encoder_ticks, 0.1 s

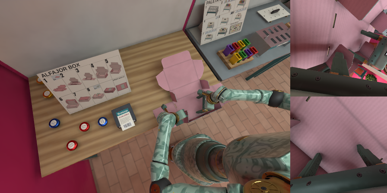R joints 43 10 -68 91 68 -103 43, 405 28 816, 11 17 -98, 84 -55 0, 96. L joints 23 51 -43 103 110 -68 41, 379 171 846, 1 -72 -70, 1 -70 72, 0. Torso joints 369. Base. Camera 313 484 1636, 32 -17 -93, -39 -92 3
2541,2158,1273,3082,2825,878,2534,96,2306,2626,1560,3217,3297,1277,2509,0,369,0,0,2048

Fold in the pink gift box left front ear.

2536,2156,1271,3070,2812,895,2523,96,2322,2592,1532,3220,3273,1261,2522,0,368,0,0,2048
